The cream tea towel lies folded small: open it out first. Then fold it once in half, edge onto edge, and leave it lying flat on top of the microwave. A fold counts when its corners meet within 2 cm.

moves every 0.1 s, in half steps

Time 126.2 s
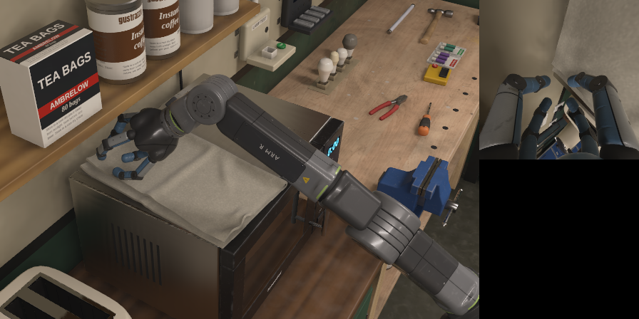C537 R450682490425564518528555421043t500470646i529500647m500529647r470500647e572683447

R475506510502508510500
hold
hold
hold
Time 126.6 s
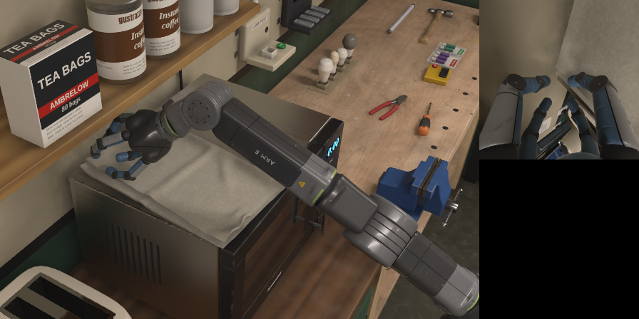C537 R448682491424561520524556421044t500470646i530500647m500529647r470500647e571684447

R497512500500500497500
R499524502498500493500t500501500i499500500r501500500
R499532502498500490500t500502499i495500498m500495498r505500498
R499532502496500489500t500501500i498500500m500498500r502500500
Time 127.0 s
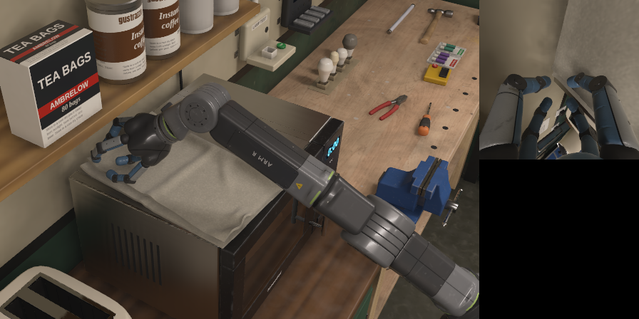C537 R448685491426564520526555420040t500471646i527500646m500527646r473500646e570685447

R500522503i499500500m500498500r501500500
R502514504t500502500i497500499m500497499r503500499
R505510504498500496500t500503500i497500500m500497500r503500500
R503506503t500504501i497500501m500496501r503500501
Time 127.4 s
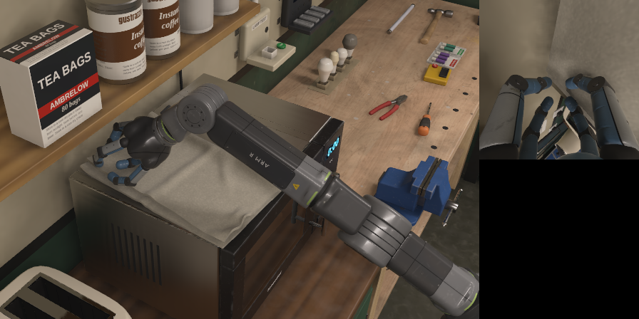C537 R448688492428566519527553420035t500473646i525500646m500525646r475500646e569686449

R505504504500498497500t500503501i498500501r503500501
R505504504t500504500i496500500m500496500r504500500
R505504504500500497500t500501500i499500500m500498500r501500500
R505504504500500497500t500504498i495500498m500494497r505500498
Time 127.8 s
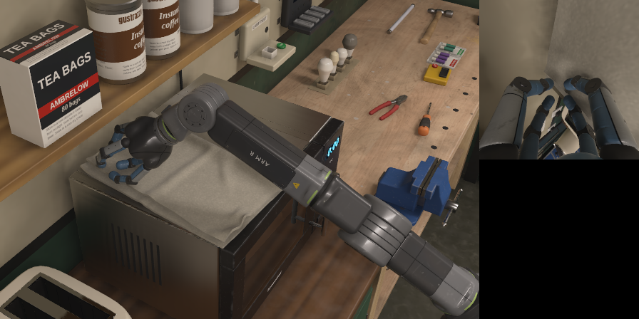C537 R449688492428567518528552420029t500477647i522500646m500521647r478500646e569686449

R503504505t500502500i499500500m500498500r502500500
R503504505500500497500t500504501i497500501m500496501r504500501
R505504504500500497500t500503501i498500501r503500501
R505504504498500496500t500505500i496500500m500495500r505500500
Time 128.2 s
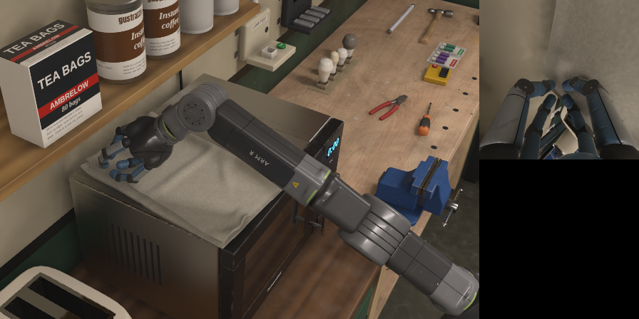C537 R449689493429568518529552420020t500481647i518500646m500518647r482500647e569687450

R505504504t500506500i495500501m500495500r505500500
Rt500501500i500501500m500498499r501500500
Rt500503498i495500497m500493497r506500497
Rt500501500i499500500m500499500r501500500
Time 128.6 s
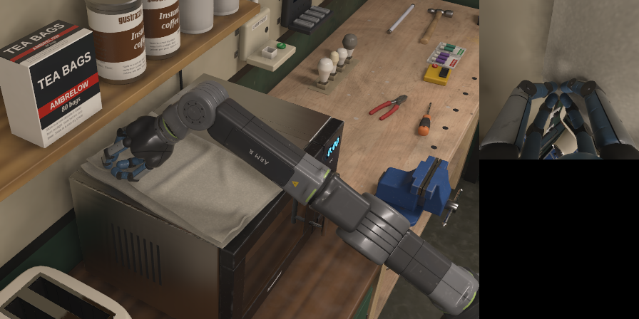C537 R450689493430569518530551419010t500486646i514500645m500512646r487500645e569687450

Rt500504499i495500499m500495498r505500498
Rt500500501i501500501m500500501r500500501
R500502500i500501500m501500500
Rt500502499i497500499m501497499r503500499
Rt500502500i499500501m500500501r501500501
Rt500501499i499500499m500499499r501500499
Rt500502499i497501498m500496498r503500498
Rt500501500i499501500m500499500r501500500
Rt500502500i496501499m500496499r504500499
Rt500502501i498501501m501497501r502500501
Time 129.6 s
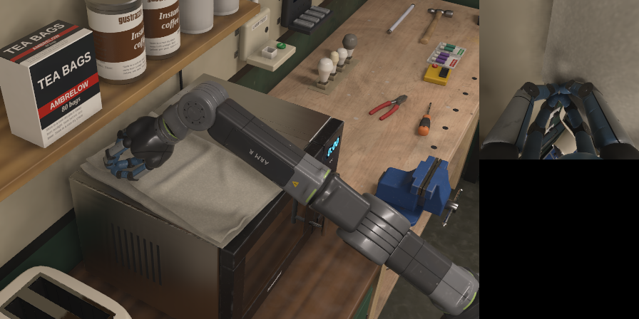C537 R450689493430569518530551419005t500489646i511500646m499510646r490500646e569687450

Rt500503501i497500501m501496501r504500501
Rt500504500i496500500m501495500
Rt500506500i494500500m500493499r506500500
Rt500507499i493501499m500491500r508500499
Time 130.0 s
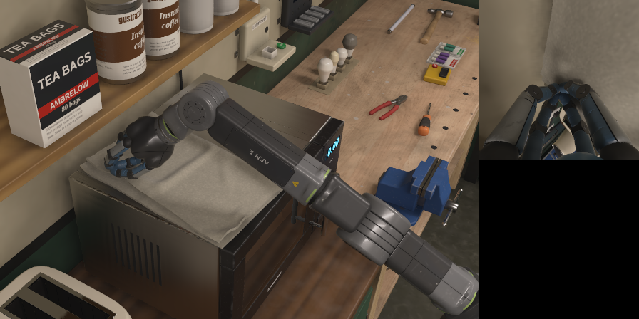C537 R450689493430569518530551419002t500491648i511499649m500509649r491500649e569687450

Rt500508498i492501498m500490500r510500500
R502500501t500509498i489500500m500490499
Rt500507497i490500498m500489495r512500496
Rt500510495i489500493m500485494r515500494
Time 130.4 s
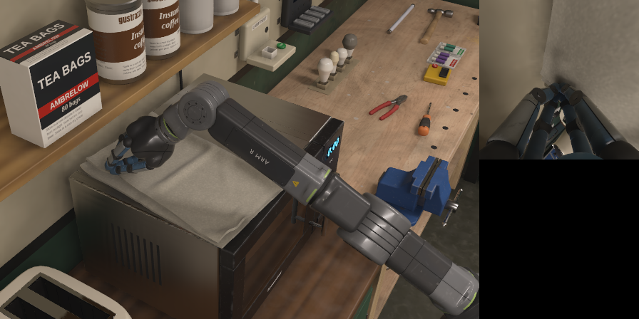C537 R450689493430569518530551419000t500492650i508500651m500508652r492500652e569687450

Ri489500492r516500494
Rr515500494
Rt500510495
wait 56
R500498500
R500488500502500504500t500514493i483500491m499480491r521500491
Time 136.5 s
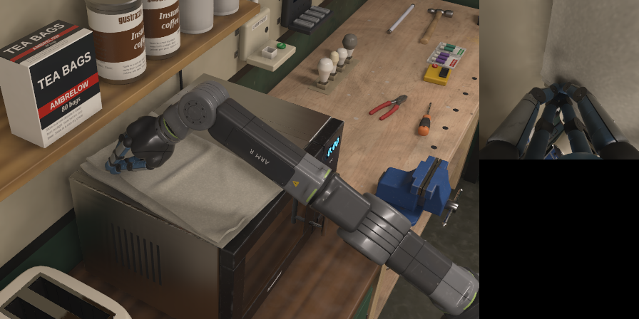C537 R450689493430569518530551419000t500492650i509500650m501507652r492500652e569687450

R501476498502500510500t500518490i477500486m499473486r528500486
R503466497504500514500t500520488i474500484m499469483r531500483
R504460493504500517500
R504458490506500518500
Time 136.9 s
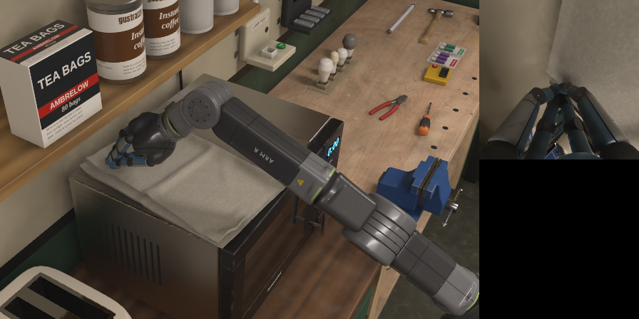C537 R450685493426565519527554420000t500493649i509499649m501507652r494500652e571684447

R502462489504500517500
R501470490504500514500
Rt500503497i496500497m499496497r504500497
Rt500502497m499498495r502501495
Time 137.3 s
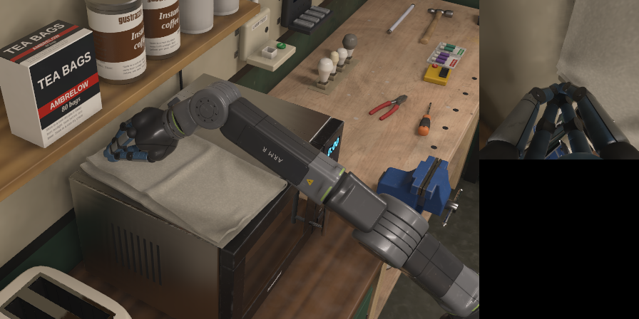C537 R450680492422559520523557421000t500492649i509499649m501507652r493500652e575681443

Ri496500497m500498494
Ri495499497m500496495
Rt500505497i492499496m500493495r507501495
Rt500506497i491499495m500490495r509500495
hold
Rt500503498i494500496m501494496r506500496
R501502498t500500498i498500497m500497497r502500497
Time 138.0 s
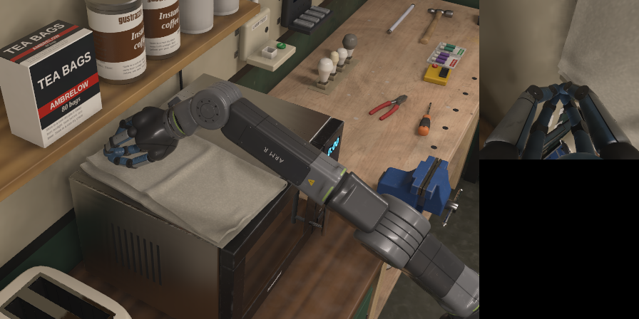C537 R450680492421558520522558421001t500492647i509500648m501509649r491501649e575681443

R504502498t500493499i506500499m500505498r494500498
Rt500497499i502500499m500501498r498500498
R504502498t500493500i506500500m500506499r494500500
R503500497t500496500i504500500m500504500
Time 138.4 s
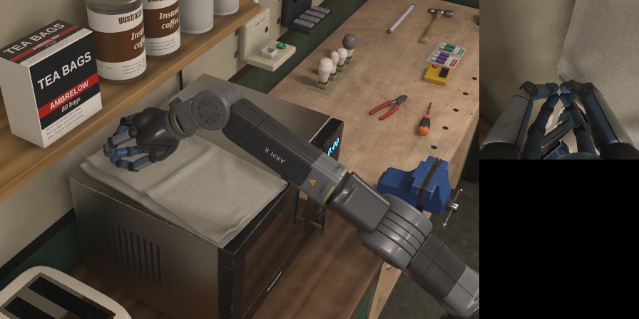C537 R451680491421558520522557421009t500487646i513500647m501512646r488501646e575680442

R503502497t500492500i508500500m500508500r492500500
R504500498t500497500i504500500m500504500r496499500
R504502498t500494500i507500500m500507500r493499500
Rt500497500i504500500m499504500r496499500
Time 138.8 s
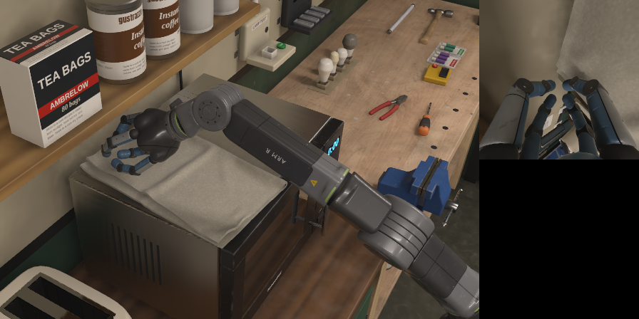C537 R451680491421558520522558421023t500480646i520500647m501519646r481500647e576680441

R503500497498500499500t500495500i505500500m499506500r494500500
R503500497500500497500r497500500
R503498497498502496500t500495500i505500500m500506500r494500500
R503500497500502494500t500497500i503500500m500503500r497500500
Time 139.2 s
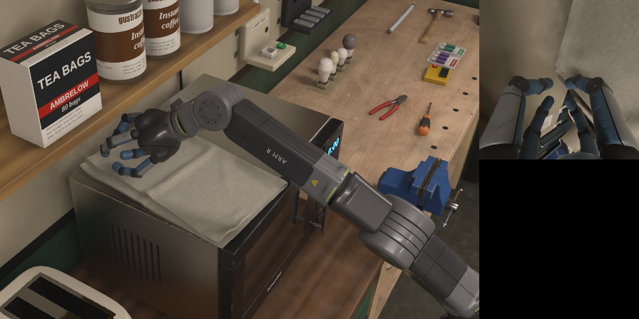C537 R451680491422559520523557421034t500475646i525500647m500525646r475500647e576680441

Rt500494500i506500500m500506500r494500500
R501500498500502494500t500497500i504500500m500503500r497500500
R503500497t500494500i506500500m500506500r494500500
R503500497497500495500t500497500i503500500m500504500r496500500
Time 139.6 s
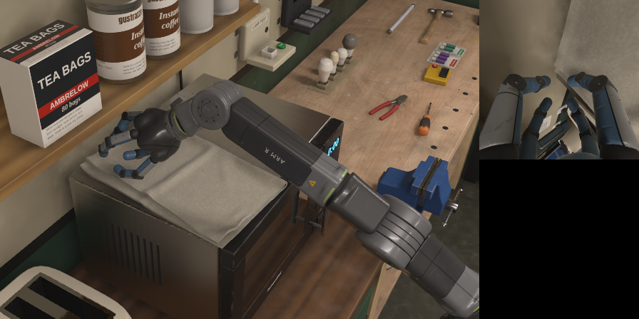C537 R452680490424561521523556421044t500469646i530500647m500530646r470500647e575681442

R503498497498500496500t500494500i506500500m500506500r494500500
R501498496497500495500t500497500i503500500m500504500r497500500
R503500497500502494500t500495500i506500500m500506500r494500500
R503498497500502494500
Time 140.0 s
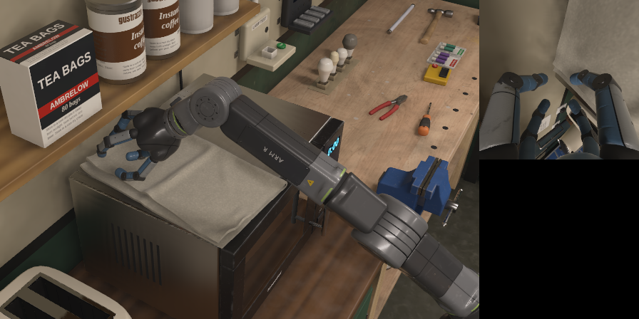C537 R452680490425563520525555420056t500464646i535500647m500536646r465500647e574682444

hold
hold
hold
hold
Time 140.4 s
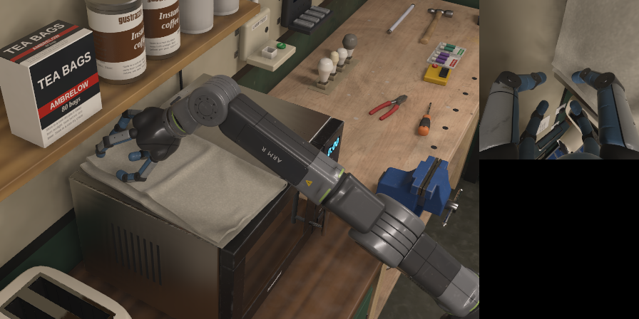C537 R453680490426565521525554420061t500462646i539500647m500539646r461500647e573682445

hold
R497514500498500496500
R497526500497500492500
R496536502495500488500
R496538502496500486500t500502500i498500500m500498500r503500500
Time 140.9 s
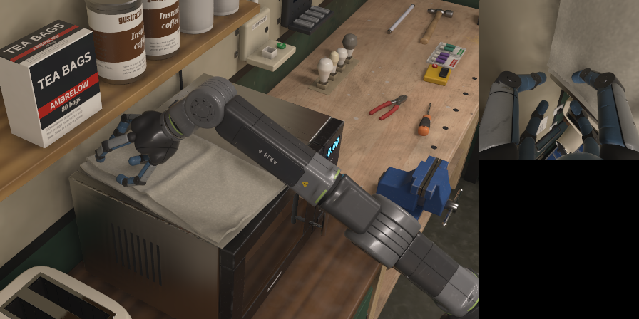C537 R452683490429568520527552419061t500462646i539500647m500539646r461500647e572684446

R500530503496500489500i496500499m500497500r504500499
R502520504t500503500i495500499m500495500r506500499
R505510504498500496500t500503500i497500500m500497500r503500500
R503506505498500496500t500502500i497500500m500497500r503500500
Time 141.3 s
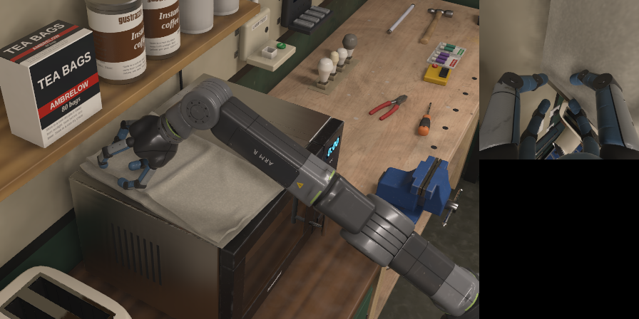C537 R452687490432571519529550418053t500465646i534500646m500535646r466500646e570685448

R505506504t500503499i496500499m500496499r504500499
R505506504500500497500t500503500i497500500m500496500r504500500
R505504504500500497500t500503501i497500501m500496501
R505504504t500503501i498500501m500497501r503500501
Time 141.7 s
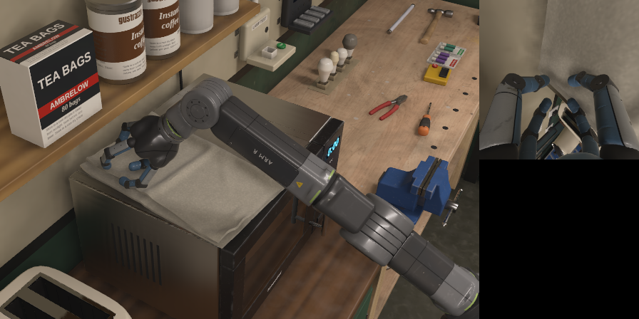C537 R453687491433572519530549418046t500469646i530500646m500531647r470500646e570686449

R503504505500500497500t500504501i497500501m500496501r503500501
R505504504t500502499i498500499m500497499r502500499
Rt500504499i495500499m500494498r505500498
Rt500502500i499500500m500497499r502500500
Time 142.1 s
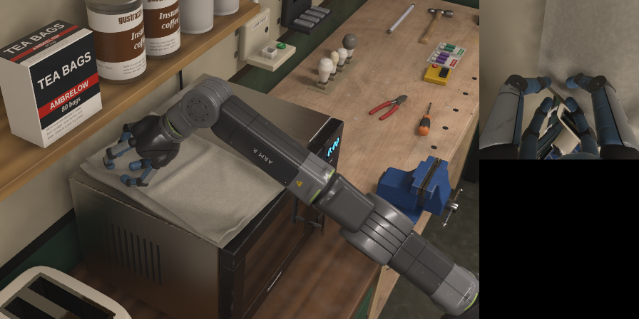C537 R454688491434572519530549418037t500473646i526499646m500526646r474500645e570686449

Rt500503499i497500499m500496499r504500499
Rm500497499
Rt500499501i502501501m500502501r498500501
Rt500498501
Rt500500501i500500501m500501501r499500501
R502502501500500497500t500502499i498500499m500497499r503500499
R503504503t500503499i496500499m500495499r505500499
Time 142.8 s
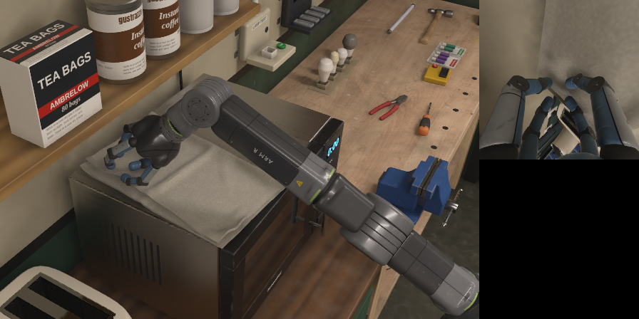C537 R454688491434573519531549418033t500475646i525500646m500524646r476500646e570686449

R505504504t500503501i497500501m500498501r503500501
R505504504t500502499i498500499m500498499r502500499
R505504504498500499500t500500501i501500501m500500501r500500501
R503504505t500504500i497500500m500496500r504500500
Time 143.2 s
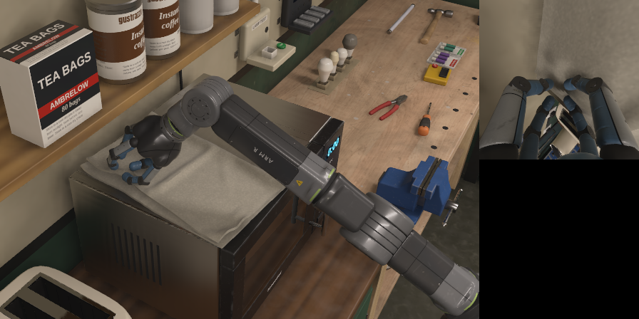C537 R455689492435573518531548418029t500477646i522500646m500522646r478500646e570686449

R505504504500500497500t500503501i498500501m500497501r503500501
R506504505500500497500t500505500i497500501m500496500r505500500
R505504504t500505500i497500501m500496500r504500500
R505504507t500505500i496501501m500495500r505500500
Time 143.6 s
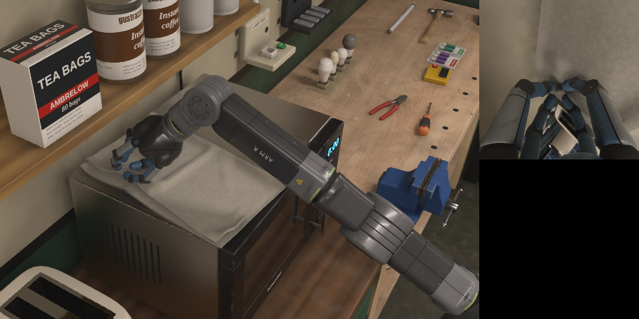C537 R455689493436574518532548418019t500483647i518499646m500518647r483500647e570686449

Rt500504500i496501500m500495500r504500500
R503502503t500502499i497501499m500496499r504500499
R502502501498500499500t500504499i495500498m501495498r506500498
Rt500504500i496500500m501495500r505500500
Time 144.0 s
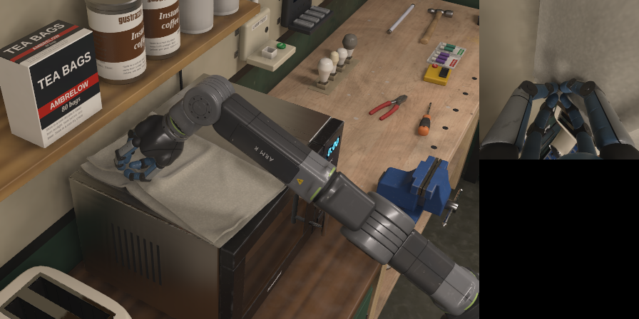C537 R456689493436575518532547418010t500487646i513499646m499513646r488500646e570685449

hold
Rt500504501i496501501m501495500r503500501
Rt500504500i494501500m501493499r505500500
Rt500505500i493502499m501492499r506500500
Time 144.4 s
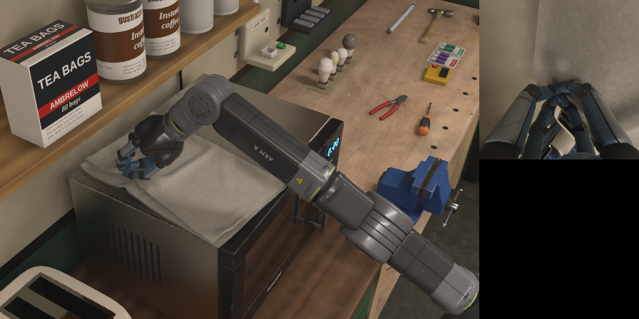C537 R456690493436575518532547418005t500491647i512498648m499512649r491500648e570685450

Rt500506499i492502498m501491498r507500499
Rt500507499i491502498m502489499r509500501
R502500501501500498500t500508499i490502499m502493498r510499500
Rt500508498i488502499m502494496
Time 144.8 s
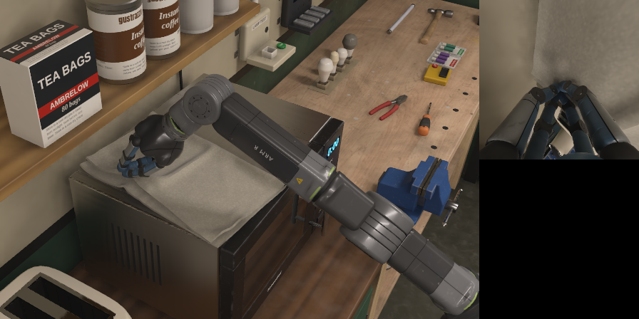C537 R456689493436575518532547418004t500492650i511498651m498511651r492501652e570686450

Rt500509496i487502495m502484496r514499495
Rt500510494i487502492m502481495r515499493
Ri487502492r514499494
hold
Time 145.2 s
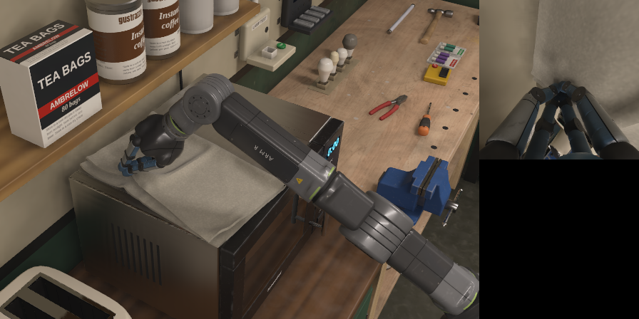C537 R456689493437575518532547418001t500492650i510497651m499509653r492500652e570686450

hold
Rt500511495
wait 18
R500492497500500503500t500514493i482503490m501478490r520500491
R501482496500500506500t500519490i475503485m501471485r527500486
R502474494501500508500t500521488i472503482m501467482r531500483
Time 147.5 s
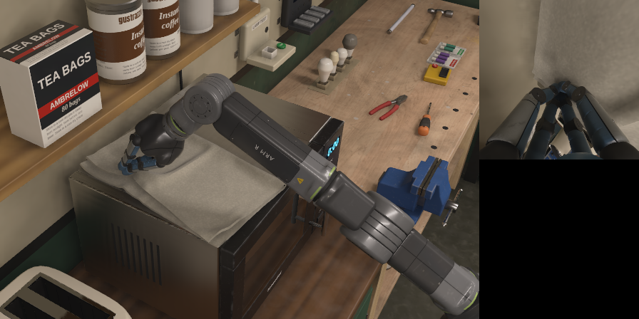C537 R456688493436574518532547418000t500492650i510497650m499508653r493500652e570685450

R502470494502500510500
R501476496
hold
hold
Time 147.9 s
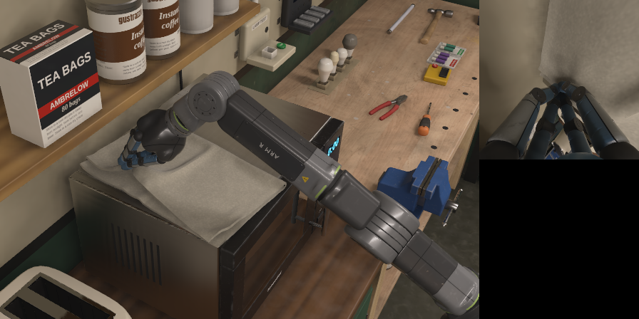C537 R456685492433572519530549418000t500493650i510497650m499508652r494500652e572684448

hold
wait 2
R496496489
R494494476
R491494468
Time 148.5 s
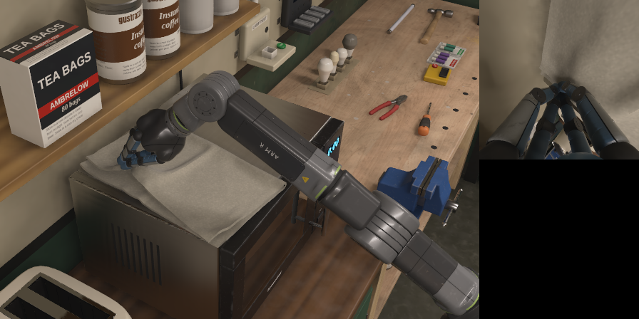C537 R456684491433572519530549418000t500493650i510497650m499508652r494500652e572684448

R489496464
R487500463
R488502465
R491502474
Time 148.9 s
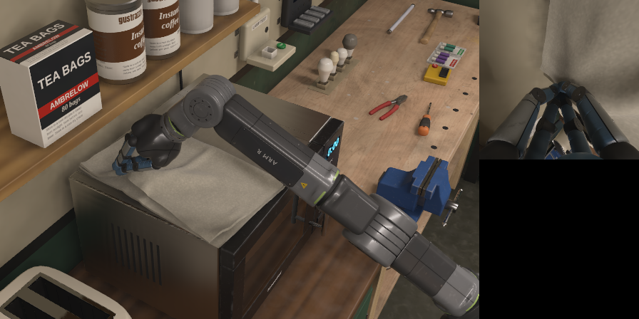C537 R454684486433572519530549418000t500493650i510497650m499508652r494500652e571685447

hold
hold
hold
hold
R500510506500500497500
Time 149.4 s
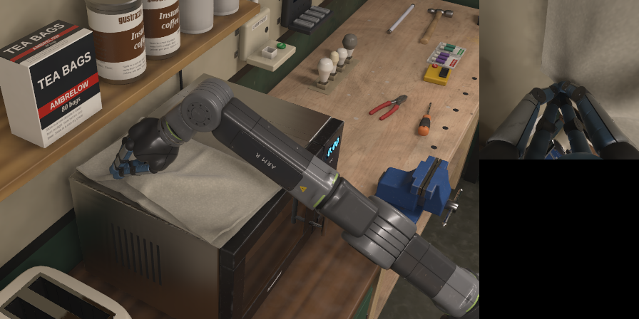C537 R454684484433572519530549418000t500493650i510497650m499508652r494500652e571685446

R502520510497500495500
R501526514498500493500
R501528514498500493500
R501520511
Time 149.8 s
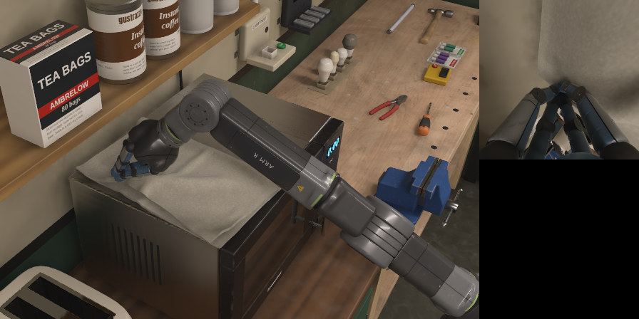C537 R454687486435574518531548418000t500493650i510497650m499508652r494500652e570686447

hold
hold
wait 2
Rt500520488i473503483m501468483
Rt500514491i479503487m501476487r522500488
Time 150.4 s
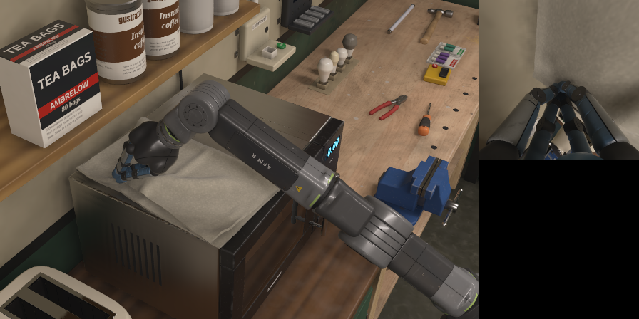C537 R454689487436574518532547418000t500493650i510497650m499508652r494500652e570686448

R498500499t500504495i492503493m501491493r506500495
Rt500496498i501503496m501502494r496500495
Rt500496498i501503497m501504494r492500497
Ri501503497m501503493r496500496
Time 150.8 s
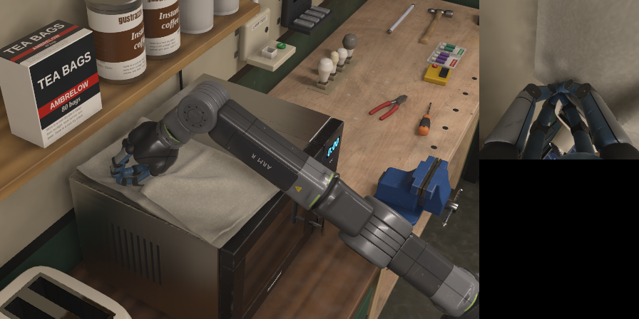C537 R454689486436574518532547418006t500489647i512499647m499512649r490500649e569686448

Rm502502495
hold
R500498500t500497500i504501500m502503499r496500500
Ri504501500m501504500
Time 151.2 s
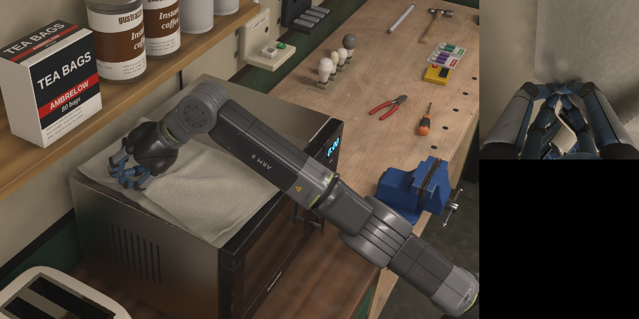C537 R454689486436574518532547418011t500487647i513500646m500515644r488500646e569686448

Rt500496500i505501500m501504500r496500500
R500498500t500495500i505500501m500504502r495500500
Ri503499501
R498498499m499501502
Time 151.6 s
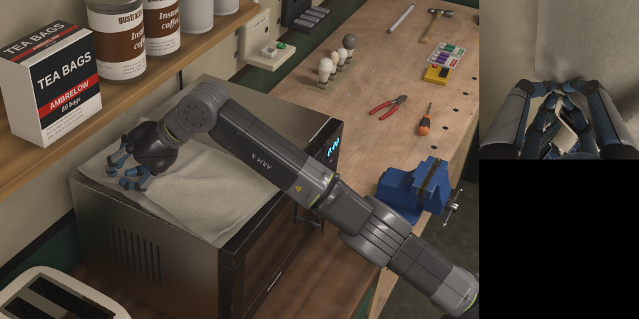C537 R454688486436574518532547418022t500482647i518501646m501519645r482500646e569686448

Rt500497500i503499500m499502501r496500500
R498498499t500496500i504500500m500503500r496500500
R501496498500500503500t500497500m500502500r497500500
R501492498t500494500i506500500m500506500r494500500
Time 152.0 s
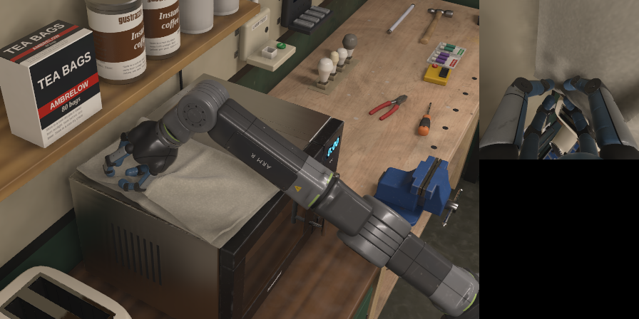C537 R454688486436574518532547418028t500478647i522500646m500522646r478500646e569687449

R504486495t500497500i503500500m500503500r497500500
R512468492500496503500t500493500i507500500m500507500r493500500
R523452486502492504500t500498500i503500500m500503500r497500500
R537448476500480500500t500495500i506500500m500505500r495500500
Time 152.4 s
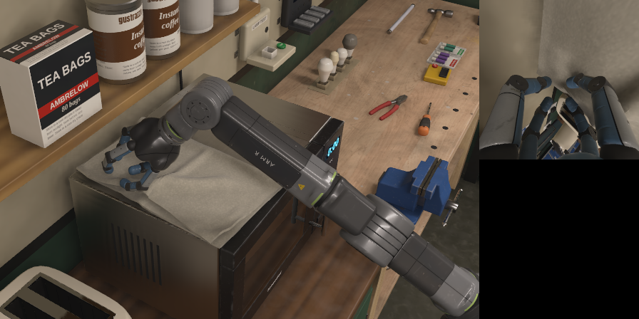C537 R455685485434573517532548418040t500472647i527500646m500527646r472500646e571685448

R550456467501468493500t500498500i503500500
R559468459499458489500t500497500i504500500m500504500r496500500
R566472457501452487500t500497500r497500500
R568476453499450489500t500498500m500502500
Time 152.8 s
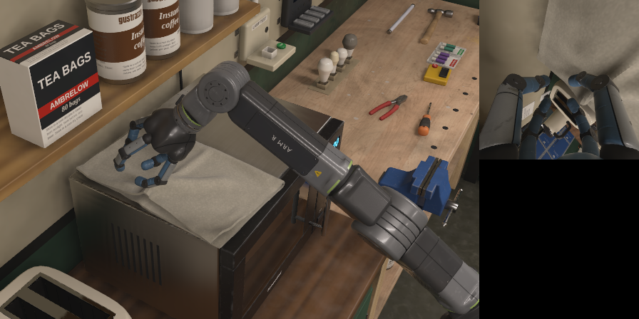C537 R463679480435576506547547425047t500468647i531500646m500531646r468500646e575680447

R569478454499450489500i502500500m500502500r498500500
R569484454501450487500t500499500r499500500
R569490457503452484500
R571498458506452481500
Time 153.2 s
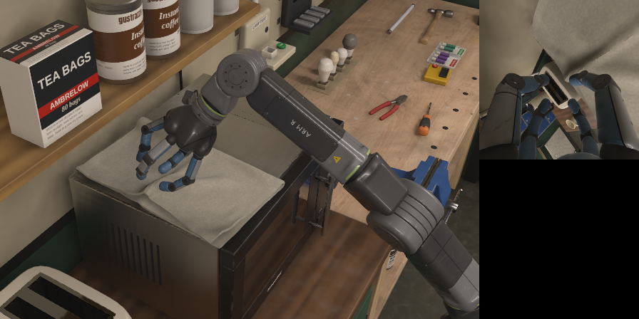C537 R473676472440579490567544440050t500467647i533500646m500533646r467500646e581675447

R571504458508454478500r499500500
R572506459510454477500
R574510458508456475500
R574510458508456475500
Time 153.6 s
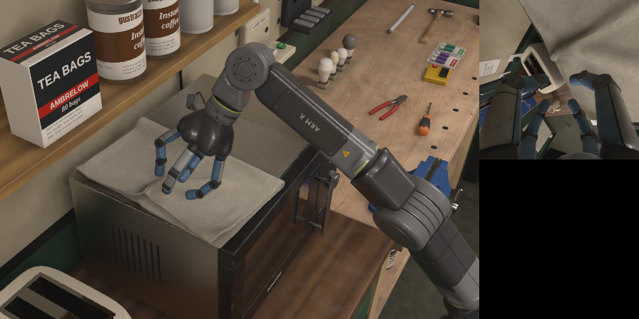C537 R483677466452586481583538460051t500467647i533500646m500533646r466500647e583674447

R571510461508458478500
R552508471507468482500
hold
hold
